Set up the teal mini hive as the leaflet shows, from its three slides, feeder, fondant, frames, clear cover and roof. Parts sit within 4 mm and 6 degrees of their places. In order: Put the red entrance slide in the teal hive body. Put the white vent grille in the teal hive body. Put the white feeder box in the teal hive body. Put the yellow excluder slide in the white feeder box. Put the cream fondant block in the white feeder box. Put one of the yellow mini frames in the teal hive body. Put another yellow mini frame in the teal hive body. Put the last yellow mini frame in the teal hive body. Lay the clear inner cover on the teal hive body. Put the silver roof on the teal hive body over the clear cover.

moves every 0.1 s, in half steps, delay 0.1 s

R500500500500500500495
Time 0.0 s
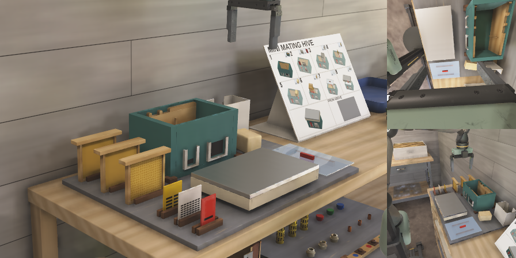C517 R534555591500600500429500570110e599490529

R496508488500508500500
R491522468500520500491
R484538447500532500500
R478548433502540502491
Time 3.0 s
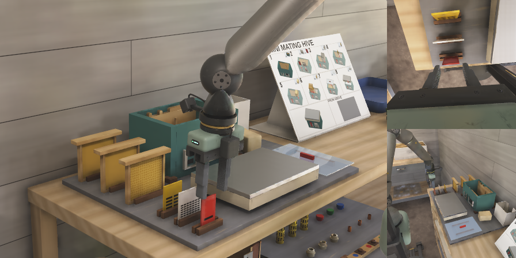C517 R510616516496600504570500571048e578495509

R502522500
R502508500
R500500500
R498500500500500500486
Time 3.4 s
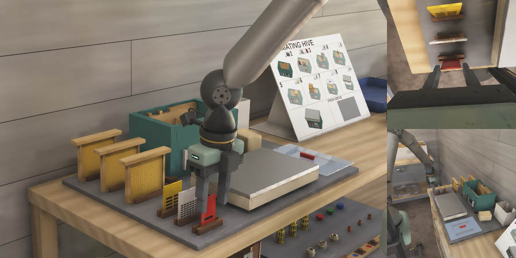C517 R511621516496600504570500571048e575497509

hold
hold
hold
R500496500
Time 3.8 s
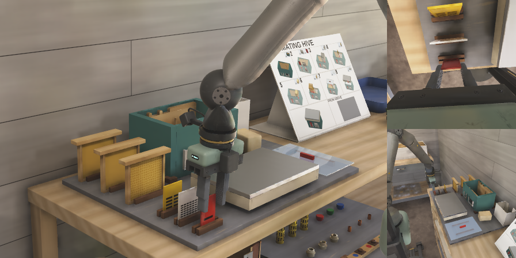C517 R510621516496600504570500571039e575497509

R500482500
R500464502
R501448518
R499434536
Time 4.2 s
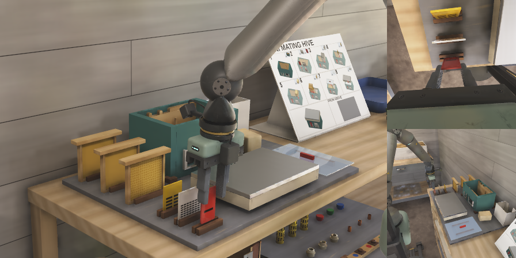C517 R510616516496600504570500571039e577496509

R498426548
R498424556
R498430568
R495444578
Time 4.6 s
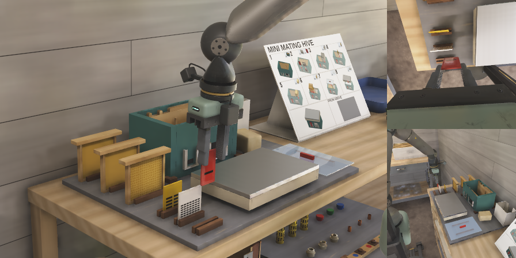C517 R510600528496600504570500571039e586492512

R495468588
R495492594
R497506598
R497514598
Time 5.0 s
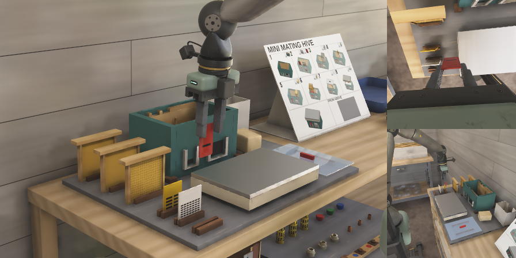C517 R509594547496600503570500571039e587492517

R495518598
R495520596
R495520592
R493518586e474526547
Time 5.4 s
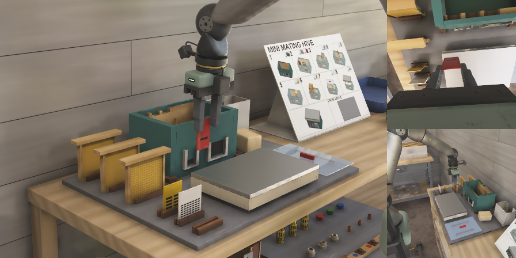C517 R508598569496600503570500571039e580496525

R488516572
R482512553
R481510535
R481508525
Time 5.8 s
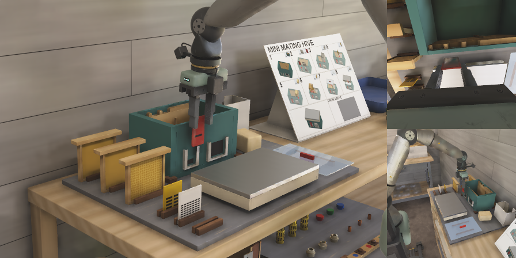C517 R505601583496600503570500571039e574502534

R487504516
R494502506
hold
hold
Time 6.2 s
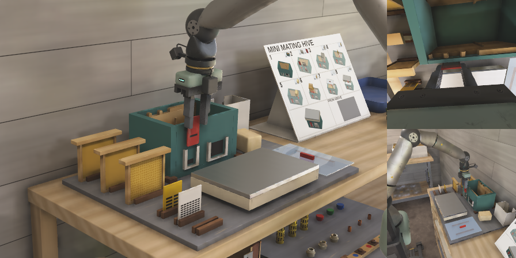C517 R503602586496600504570500571039e571504536

R496502504
R492506508
R494514506
R500518502
R500524500
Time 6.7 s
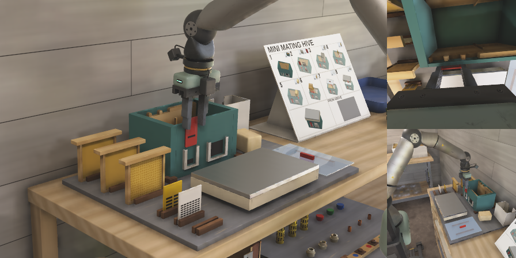C517 R502603587496600504570500571039e570506537

R500530500
R500538500
R500540500
R500534500
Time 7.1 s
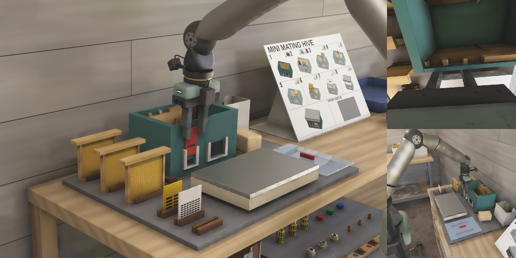C517 R502610587496600504570500571039e568508538

R500522500
R500510500
R500504500
hold
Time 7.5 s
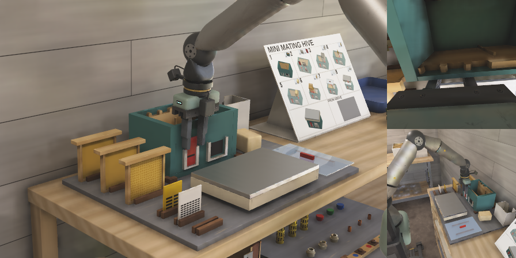C517 R502615587496600504570500571039e566509539

hold
R500500500500498500514
R500500500500498500512
hold
hold
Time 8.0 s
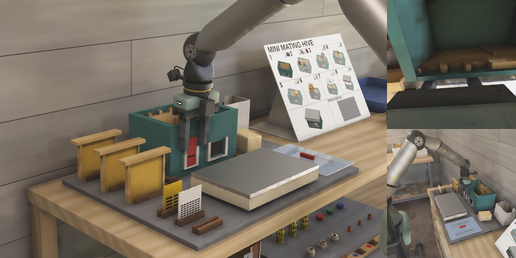C517 R502615587496600504570500572051e566510539

R500498498
R506486494
R512470488
R517460485
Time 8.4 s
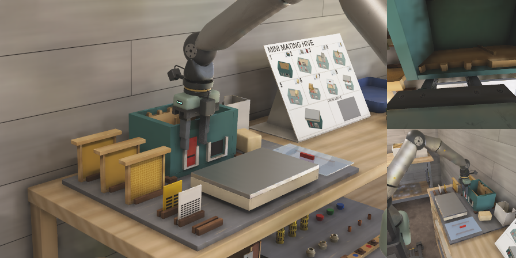C517 R502614586496600504570500572051e567509539

R517458477500500498510
R508474450
R497492422500500500516
R493502404
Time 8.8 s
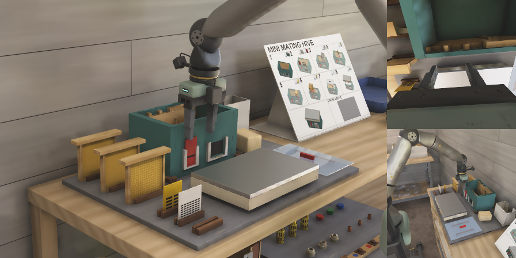C517 R505606580497600504570500572061e572503533

R493502396500500500509
R494502392
R494502392500500500505
R493500394
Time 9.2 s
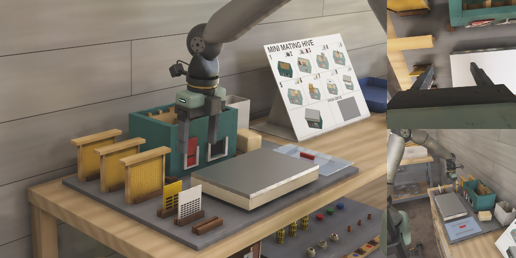C517 R504607557496600504570500572081e574499523

R491502394
R493502398e505494470
R495504406
R496512438
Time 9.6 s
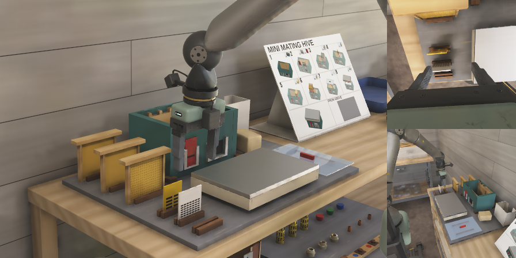C517 R502607534496600504570500572086e576497514

R497520468
R498518488
R500510492
hold
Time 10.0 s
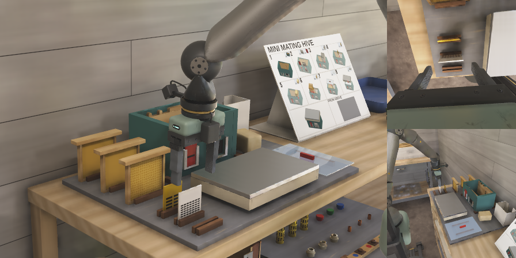C517 R501611525496600504570500572086e575497511

hold
hold
R500522500500500500492
R500546500500500500486
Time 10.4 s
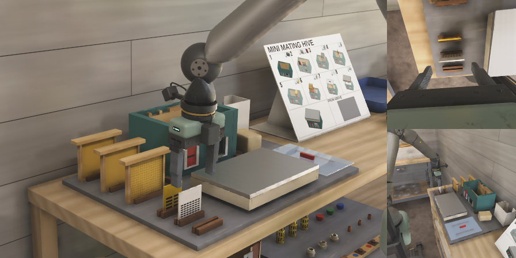C517 R501611524496600504570500572086e575497511

R500550500
R500540500
R500522500
hold
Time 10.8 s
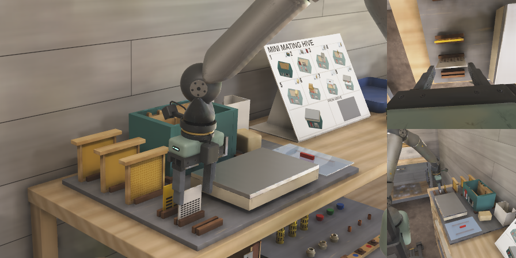C517 R501621524497600504570500572072e569501511

hold
R502500500500500500486
hold
hold
hold
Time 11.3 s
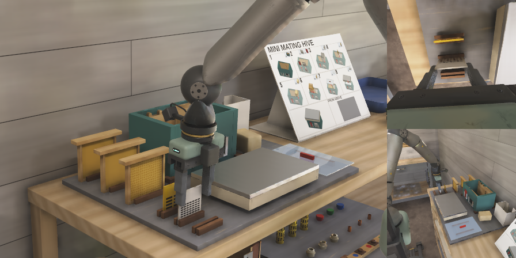C517 R502621524496600504570500572063e569501511

R498496500
R498482500
R502466506
R509456530
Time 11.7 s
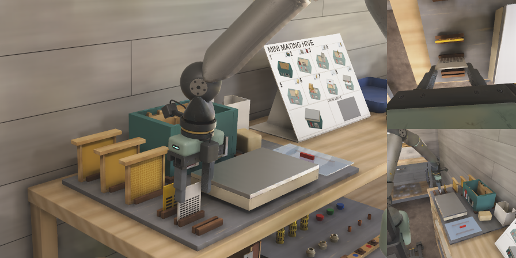C517 R501619524496600504570500572063e570500511

R516454557
R524452575
R525452583
R525460589
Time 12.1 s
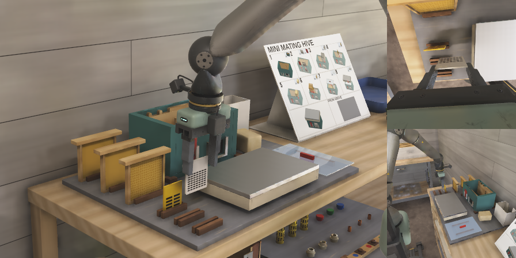C517 R506608537496600504570500572063e577496515

R527468591
R529476593
R529484595
R529490597
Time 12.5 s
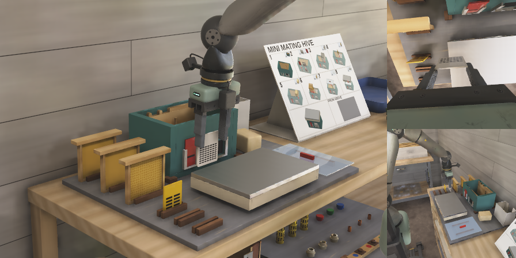C517 R512602558496600504570500572063e582494521

R529494597
R529496597
R529498597
R527500595e498514548
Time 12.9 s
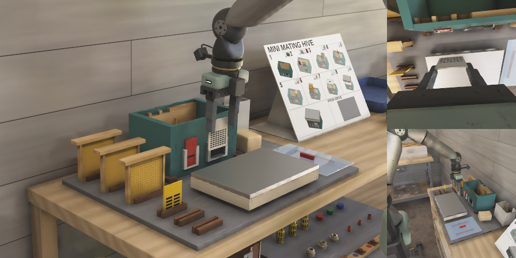C517 R518600579496600504570500572063e582496528

R523500591
R511504578
R496506560
R487506542
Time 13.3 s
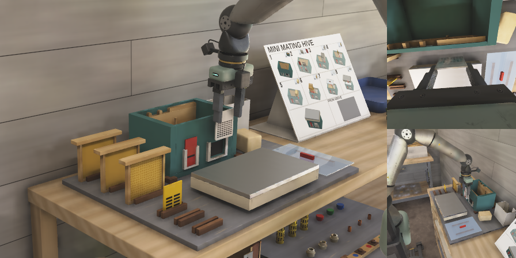C517 R522601598497600504570500572063e581499538

R485506528
R487504516
R492502508
hold
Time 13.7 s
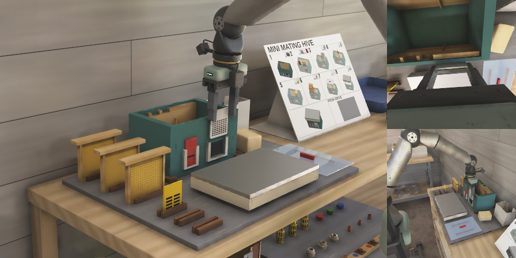C517 R519602603497600504570500572063e578503543

hold
R498508502
R496516504
R496522502
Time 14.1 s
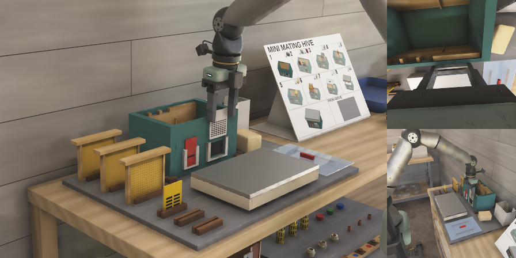C517 R519603604497600504570500572063e577504543

R500524500
R500536500
R500548500
R500542500
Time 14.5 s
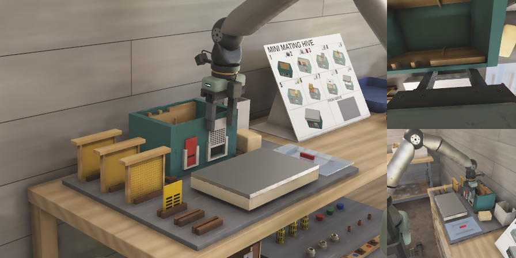C517 R518610604496600504570500572063e575506545

R500528500
R500514500
hold
hold
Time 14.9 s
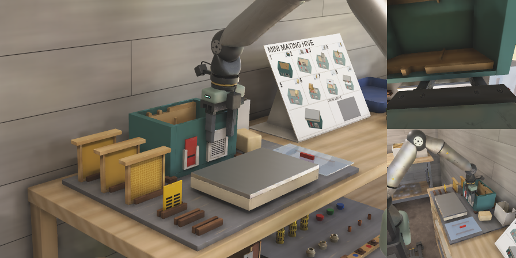C517 R518615604496600504570500572063e573508546

R500500500498500500514
R500500500498500500512
hold
hold
R500498500
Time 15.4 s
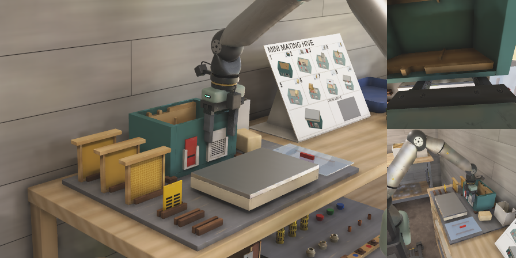C517 R518615604497600503570500572075e573508547

R506486494
R512470488
R517460485
R516454487
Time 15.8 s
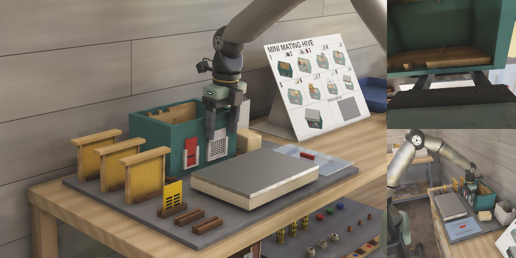C517 R520612603496600503570500572075e575506545

R512438504502500502500
R505426530504502504495
R504442566506504504500
R505466594506504504500
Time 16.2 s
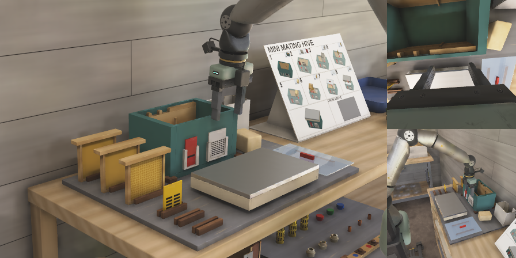C517 R522599604494600505570500571070e580501541

R506486608506502506500
R508496612506502506500
R508504610506502506500
R508508612506502506496
